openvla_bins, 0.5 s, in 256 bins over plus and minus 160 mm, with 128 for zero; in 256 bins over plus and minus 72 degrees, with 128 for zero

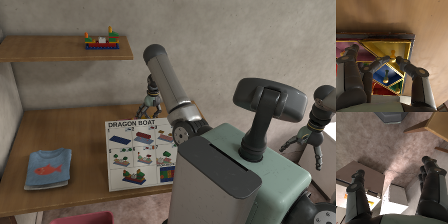R 553 185 1099, -8 83 55, -66 -46 60, 126, tips 0 -75 145, 23 74 147, 0 74 147, -23 74 147. L -98 27 1529, -11 84 53, 96 -5 28, 10, tips 0 17 144, 23 -79 145, 0 -11 146, -23 -79 145. Base. Camera 929, 8 -83 -55

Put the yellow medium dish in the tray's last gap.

128 128 128 128 128 128 255 128 128 128 128 128 128 128 128 128 128 128 128 128 128 128 128 128 128 27 128 136 131 128 128 128 128 114 133 128 128 128 128 128 128
